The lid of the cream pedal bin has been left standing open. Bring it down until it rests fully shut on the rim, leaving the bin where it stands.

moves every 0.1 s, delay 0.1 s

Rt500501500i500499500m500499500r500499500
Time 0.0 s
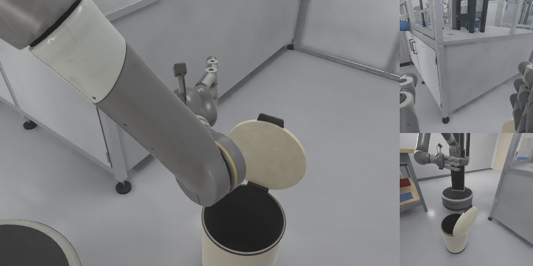C541 R483597398474510596597500526152t500408676i530590678m500590678r470590678e436515331

R502501503498500497500t500509500i500491500m500491500r500491500
R506503508495499493500t500512500i500488500m500488500r500488500
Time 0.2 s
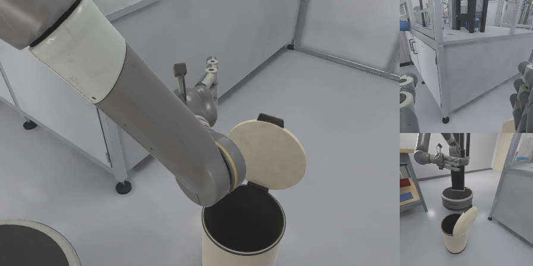C541 R483597398474511596597500526152t500408676i530589678m500589678r470589678e436515331

R509505513491499489500t500511499i500489499m500489499r500489499
R512507515489499487500t500508499i500490499m500490499r500490499
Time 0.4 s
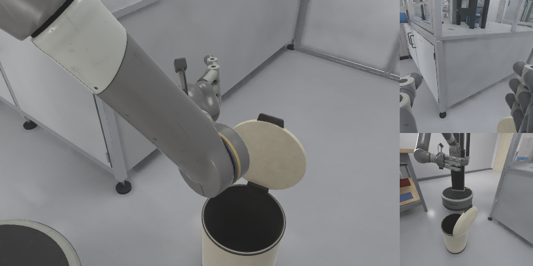C541 R485598401474517595596495527140t500417677i530580679m500580679r470580679e436514333

R512507517489498486500t500507500i500489500m500489500r500489500
R512508517488498485500t500507500i500488500m500488500r500488500
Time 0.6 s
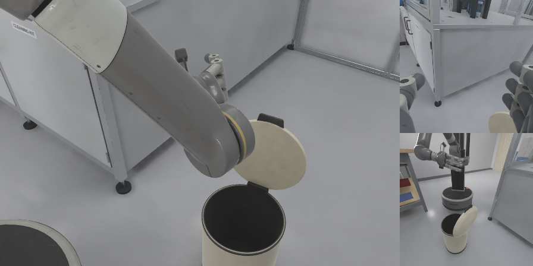C541 R487600404475527593595488529130t500421676i530574678m500574678r470574678e435512337

R512508517488499484500t500507500i500488500m500488500r500488500
R512507517488499484500t500507500i500488500m500488500r500488500
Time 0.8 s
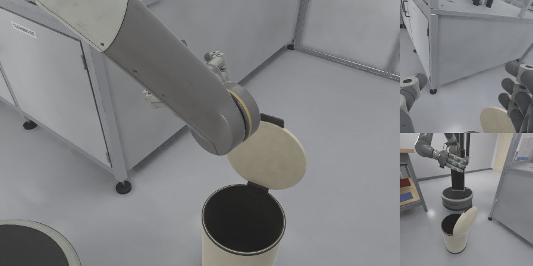C541 R490602408477538590592479532119t500425676i530567678m500567678r470567678e434510341

R513508516488499485500t500508499i500495500m500495500r500495500
R512508516488499485500t500508499i500495500m500495500r500495500
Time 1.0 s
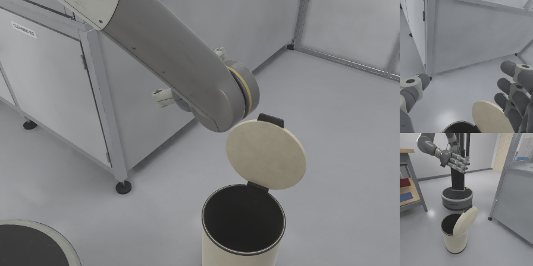C541 R493604411481548586589472535108t500429676i530560678m500560678r470560678e432507346

R512508517488499485500t500509499i500496500m500496500r500496500
R512508516488499485500t500510500
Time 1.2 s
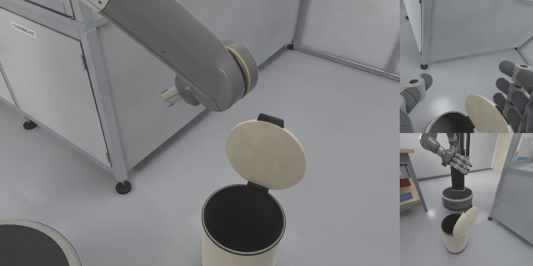C541 R496606415486557581585465539102t500434676i530559678m500559678r470559678e430505350

R512508516488499485500t500504501i500496500m500496500r500496500
R512509516488499484500t500502500i500499500m500499500r500499500
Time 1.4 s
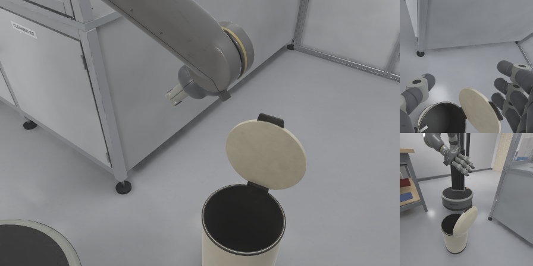C541 R499608418492565575581460544094t500439676i530556678m500556678r470556678e428503354

R512509516488499484500t500503500
R511510516488499485500t500507500i500497500m500497500r500497500
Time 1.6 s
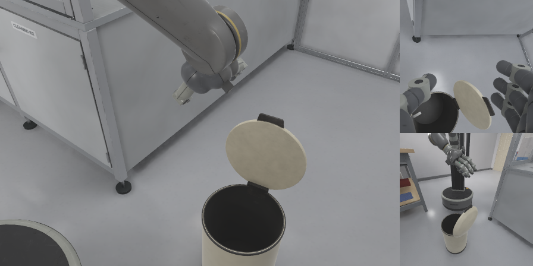C541 R502610422499572569575455548093t500439676i530555678m500555678r470555678e425502358

R512510516488499485500t500503500i500501500m500501500r500501500
R512510516488499484500t500501500i500501500m500501500r500501500
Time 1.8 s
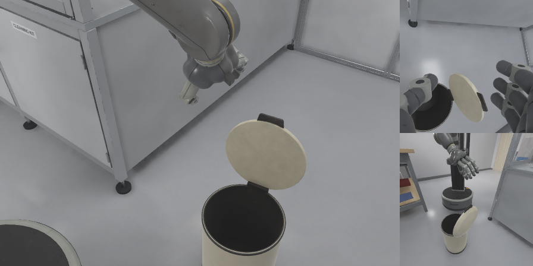C541 R505613425506578563569451553089t500443676i530554678m500554678r470554678e423501362

R512510515488499484500
R512510515489499485500
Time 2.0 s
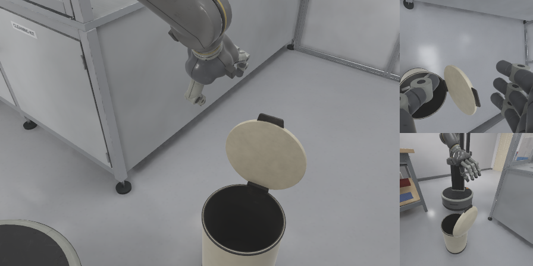C541 R508615429515582556563449559089t500443676i530555678m500555678r470555678e421500367

R513511515489499485500
R512512515488499484500
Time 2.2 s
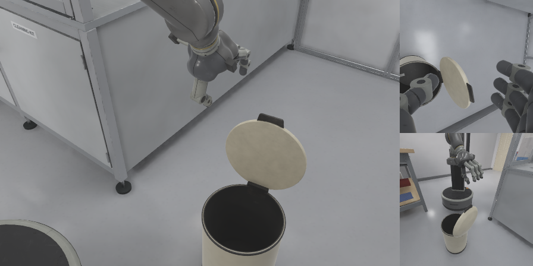C541 R511617432523584549556447563090t500443676i530555678m500555678r470555678e420501371

R512512514488499484500
R513513513488499485500
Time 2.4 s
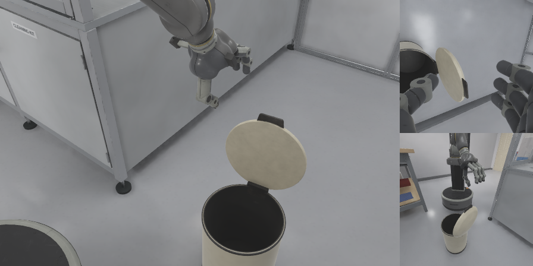C541 R514620435533585542549447569090t500443676i530556678m500556678r470556678e418501376

R514514512488499485500
R513514512488499484500
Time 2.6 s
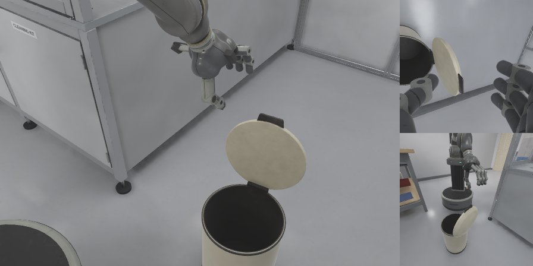C541 R518623437541584535543448574090t500443676i530556678m500556678r470556678e417503382

R513514511488499484500
R514515510488499484500
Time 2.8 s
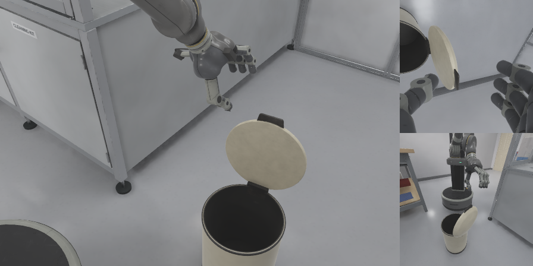C541 R521625440551581528536450579090t500443676i530556678m500556678r470556678e415506389

R514516508488499484500
R515516507488499485500
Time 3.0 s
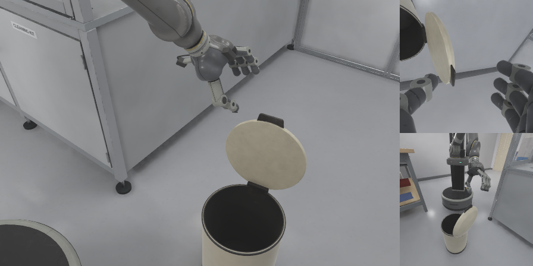C541 R524629442559577522530454583090t500443676i530556678m500556678r470556678e413511398

R515517505488499485500
R515517502488498484500
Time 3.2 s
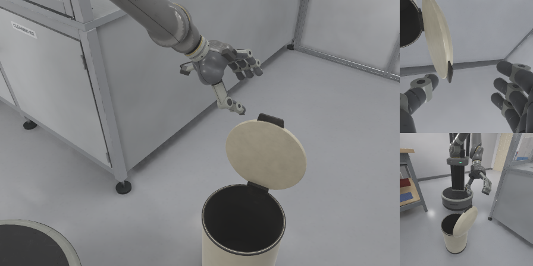C541 R528632443567572516524458588090t500443676i530556678m500556678r470556678e409517407

R513515499489499485500
R511513497491499488500
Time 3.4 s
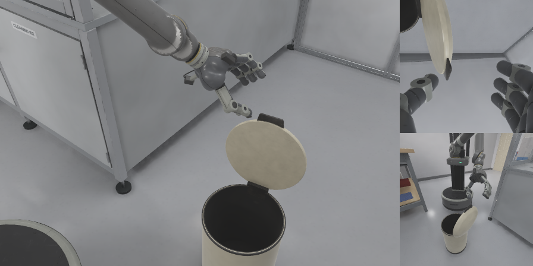C541 R531635443575565511518464591090t500443676i530556678m500556678r470556678e406525416

R506509497494499492500
R503504496
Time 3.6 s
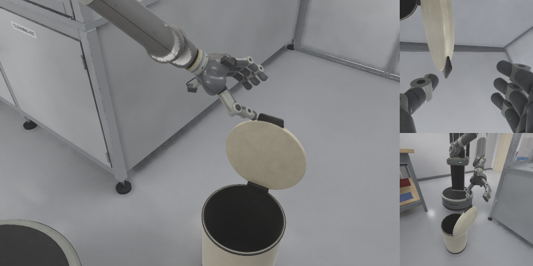C541 R534637443579560508515468594090t500443676i530556678m500556678r470556678e403533422

hold
hold
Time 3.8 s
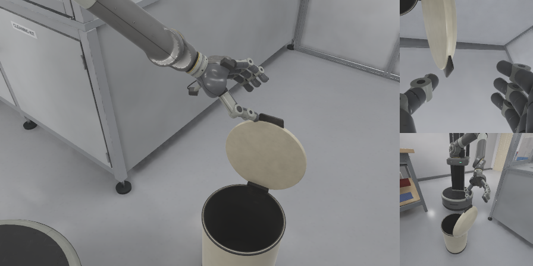C541 R534637442581559508514469594090t500443676i530556678m500556678r470556678e402535424

hold
hold
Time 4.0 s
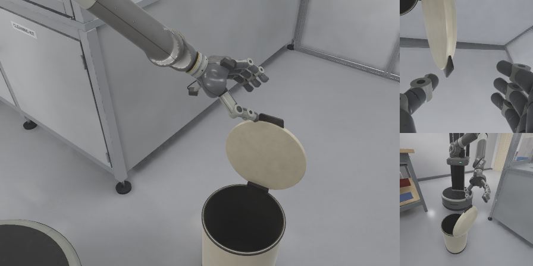C541 R534638442581559508514469594090t500443676i530556678m500556678r470556678e402535424

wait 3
R509511494t500505500i500495500m500495500r500495500
R519521488500501500500t500509500i500491500m500491500r500491500
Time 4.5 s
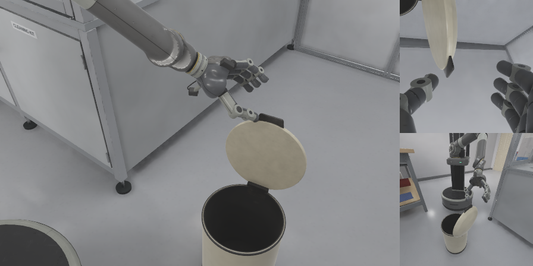C541 R534638442581559508514469594090t500443676i530556678m500556678r470556678e402536424

R526527485t500502500i500499500m500499500r500499500e532518487
R525525485t500509499i500495500m500495500r500495500e534517484
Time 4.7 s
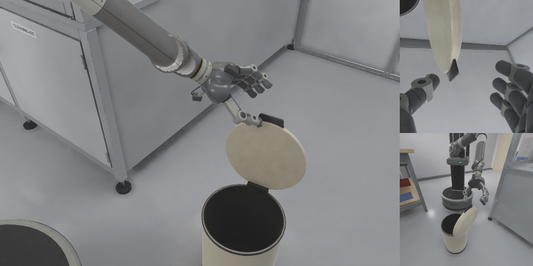C541 R538642440581559507515469594083t500446676i530552678m500552678r470552678e406539423

R522520484501500500500t500505500i500495500m500495500r500495500e528513485
R514515486502501500500i500495500m500495500r500495500
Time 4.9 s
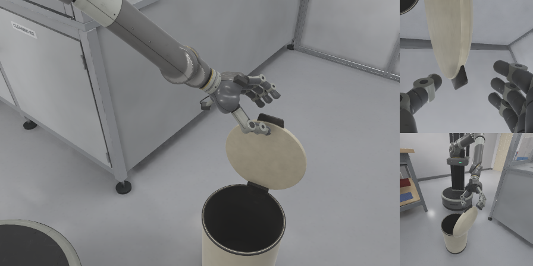C541 R544648436581559506515469594080t500448676i530551678m500551678r470551678e413544420

R503508485504502500500t500504500i500495500m500495500r500495500
R495502481506504500500t500505500i500498500m500498500r500498500
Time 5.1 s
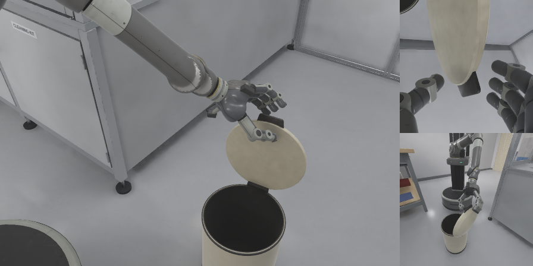C541 R547652433581559506516468593071t500452676i530547678m500547678r470547678e418546417

R487498475509506500500t500512498i500494499m500494499r500494499
R481500470510506500500t500501500i500499500m500499500r500499500
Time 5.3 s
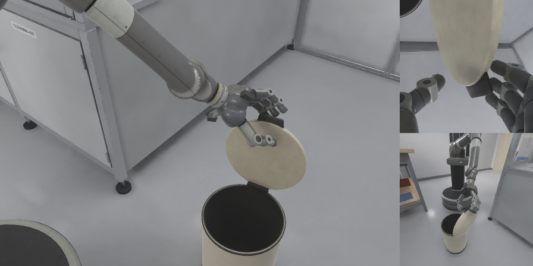C541 R546652429581558506519464591068t500454676i530545678m500545678r470545678e420543414

R478502465511507500500t500505500i500496500m500497500r500497500
R476506463512508500500t500505499i500495500m500496500r500496500
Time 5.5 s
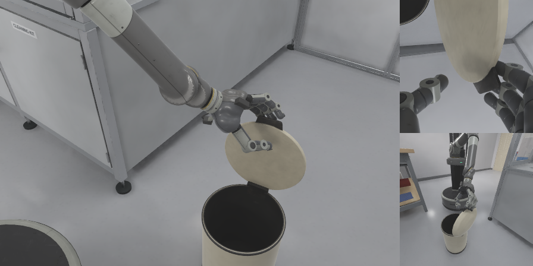C541 R542652423581558507523457587060t500460675i530544678m500542678r470542678e423536408

R475510462512508501500t500511498i500492499m500493499r500493499
R476514462512508501500t500509498i500494499m500495499r500495499
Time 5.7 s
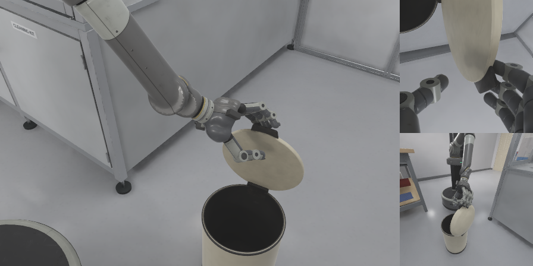C541 R537653415582557507528449581059t500460675i530543678m500542678r470542678e426531402

R478519464512508500500t500507498i500495499m500497499r500497499
R479525466512508500500t500500501i500499500m500501500r500501500
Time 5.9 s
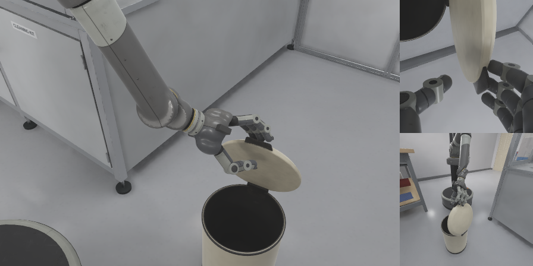C541 R531656407582557507533442574048t500466674i530539677m500538677r470538677e430529396

R479529467511508501500t500502500i500495500m500496500r500496500
R480531468511508501500t500502500i500495500m500495500r500495500
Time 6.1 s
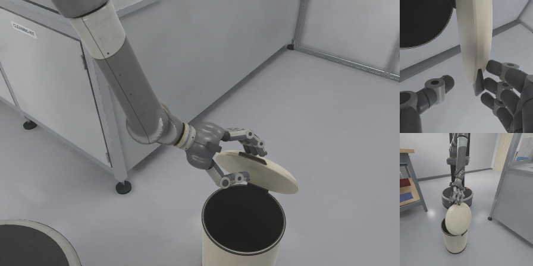C541 R526661399583556507538435566045t500468673i530538677m500537677r470537677e434530391

R482533470512508500500t500508499i500492500m500493500r500493500e523523475
R485534471512508500500t500506500m500495500r500495500
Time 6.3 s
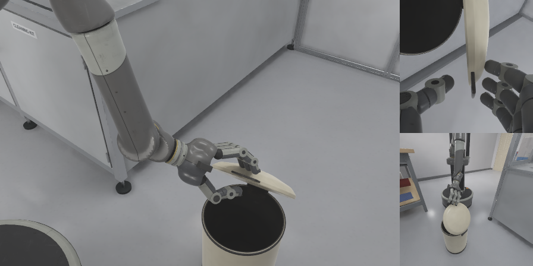C541 R522667392583556507542430558043t500469674i530535677m500535677r470535677e438534386

R487535472512507500500t500494502i500500501m500501501r500501501
R490537474513507500500
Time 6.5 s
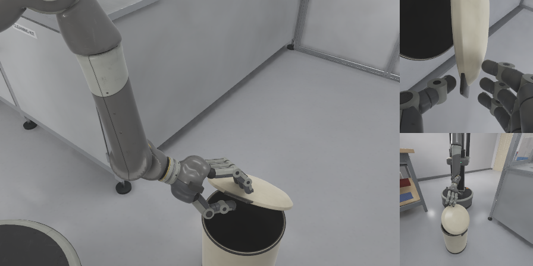C541 R518675386583555507545425548035t500473673i530531677m500531677r470531677e443540381

R493539477513508500500
R495538480512508500500
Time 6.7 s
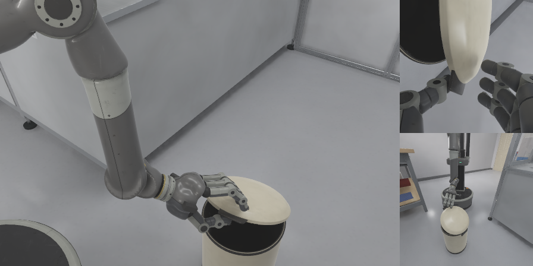C541 R516683380584554507548421538041t500468675i530532678m500532678r470532678e448547375

R496536486512507501500i500501500
R497533489511506501500
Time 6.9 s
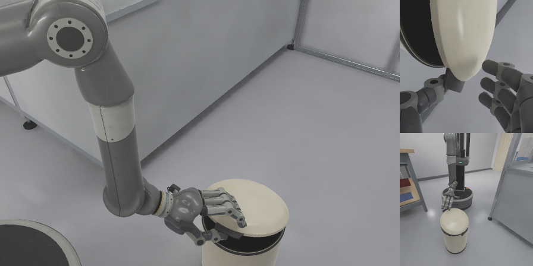C541 R515691376584553507550418528046t500465676i530533678m500533678r470533678e451556370

R498528493509505500500
R499522496507505500500t500499501
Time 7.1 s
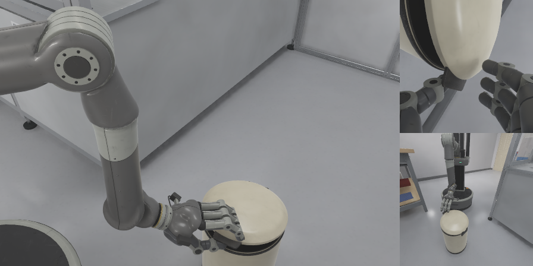C541 R514699374584553507552416518046t500464676i530533678m500533678r470533678e453563365

R500515498505503500500
R500510499503501500500
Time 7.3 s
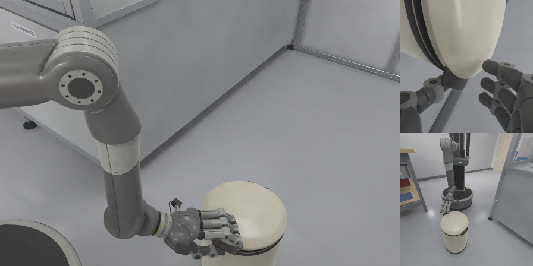C541 R514704372585553507552415511047t500464676i530533678m500533678r470533678e454569363

R500507499t500501500
R500504500t500502500
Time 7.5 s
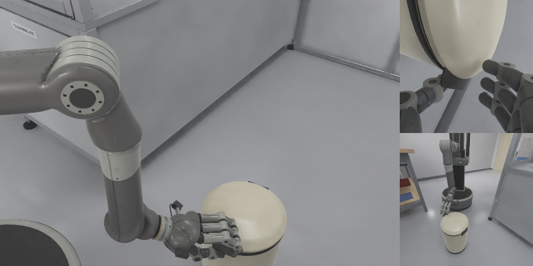C541 R514707372585553507552415509048t500462676i530533678m500533678r470533678e454572362

R500502500
R500502500t500503499
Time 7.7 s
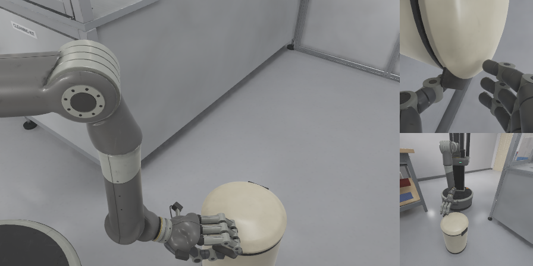C541 R514708372585553508552415508048t500462676i530533678m500533678r470533678e454573362

R500503500
R500503500
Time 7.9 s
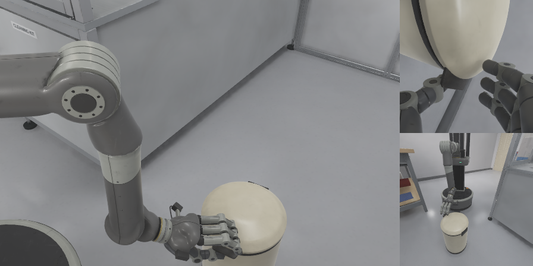C541 R514708372585553508552415508047t500463676i530533678m500533678r470533678e454573362

R500503500
R500502500
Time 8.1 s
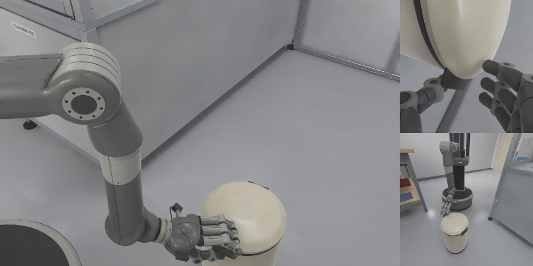C541 R514709372585553508552415509046t500464676i530533678m500533678r470533678e454574362

R500501500
Rt500499500
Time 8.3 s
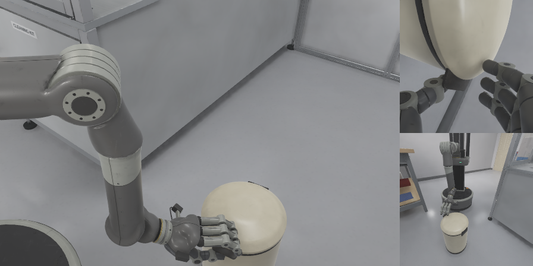C541 R514709372585553508552415509046t500465676i530533678m500533678r470533678e454574362

hold
R500500500
Rt500495500i500505500m500505500r500505500
R498501496t500493500i500507500m500507500r500507500
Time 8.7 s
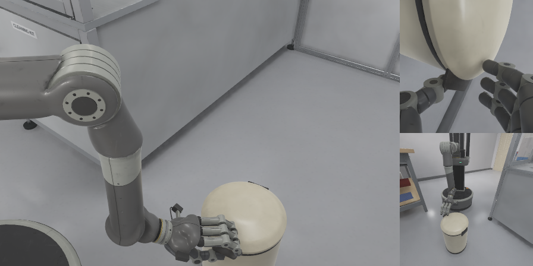C541 R514709372585553508552415508046t500464676i530533678m500534678r470534678e454574362

R496502492t500496500i500504500m500504500r500504500
R492500487t500490500i500510500m500510500r500510500
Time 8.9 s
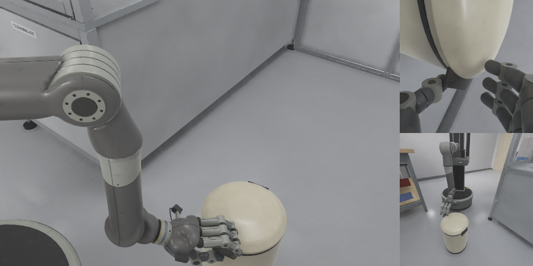C541 R513710371585553507552415508055t500460676i530538678m500538678r470538678e454575361

R488496484t500496500i500504500m500504500r500504500
R485487482t500488500i500511500m500511500r500511500
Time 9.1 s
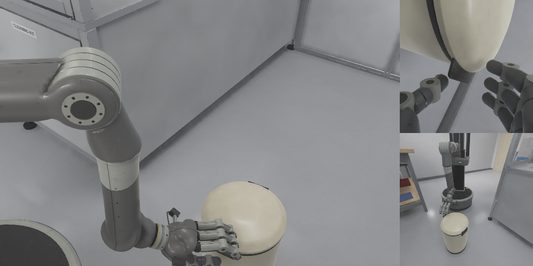C541 R511710368585553507552415508061t500457676i530541678m500541678r470541678e454575360

R483476482t500487500i500513500m500513500r500513500
R482465486t500488500
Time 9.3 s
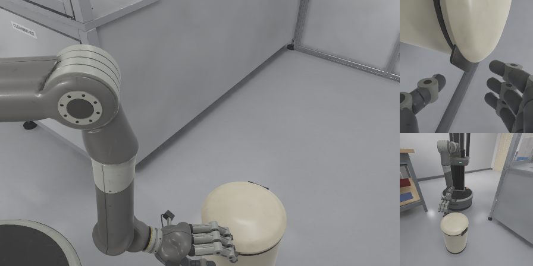C541 R508706364585553507552415508070t500453676i530546678m500546678r470546678e455572357

R484459490m500507500r500507500
R489461494
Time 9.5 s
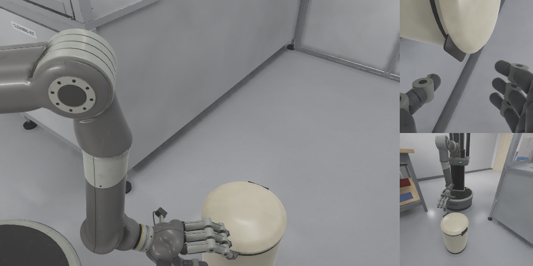C541 R504698361585553508552415508086t500445676i530554678m500554678r470554678e455565355

R493469497
R497483499
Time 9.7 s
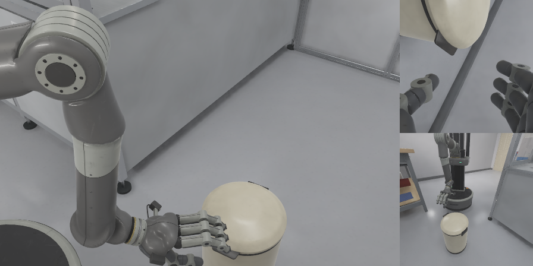C541 R502689360585553508552415508089t500443676i530555678m500555678r470555678e454556353

R500495500500501500500
hold
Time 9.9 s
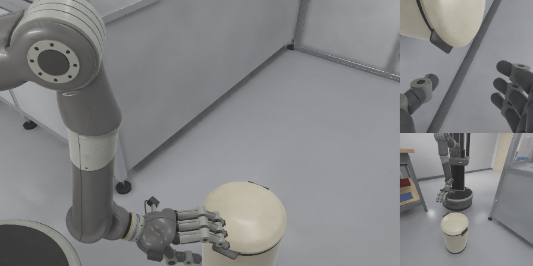C541 R501687360585553507552415508089t500443676i530555678m500555678r470555678e453552353

hold
hold
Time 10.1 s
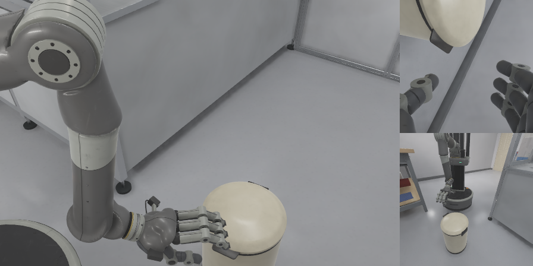C541 R501687360585553507552415508089t500443676i530555678m500555678r470555678e453552353

hold
hold
R500499501
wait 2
